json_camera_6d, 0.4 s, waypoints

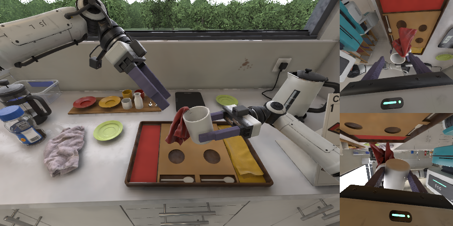R 88 51 421, -97 20 -9, 18 48 -86, 76. L -15 -40 379, 64 72 26, 3 -36 93, 88. Base. Head -3 39. Camera 465, 0 -78 -63
{"right": {"position": [0.088, 0.051, 0.421], "rotation": [0.131, 0.855, 0.501, 0.182, 0.476, -0.860], "gripper": 0.076}, "left": {"position": [-0.015, -0.040, 0.379], "rotation": [-0.766, 0.588, 0.258, 0.035, -0.363, 0.931], "gripper": 0.088}, "base": [0.000, 0.000, 0.000], "head": [-0.053, 0.680]}

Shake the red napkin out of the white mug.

{"right": {"position": [0.088, 0.053, 0.419], "rotation": [0.132, 0.866, 0.482, 0.177, 0.457, -0.871], "gripper": 0.065}, "left": {"position": [0.003, -0.037, 0.377], "rotation": [-0.776, 0.397, 0.491, 0.261, -0.506, 0.822], "gripper": 0.092}, "base": [0.000, 0.000, 0.000], "head": [-0.054, 0.680]}
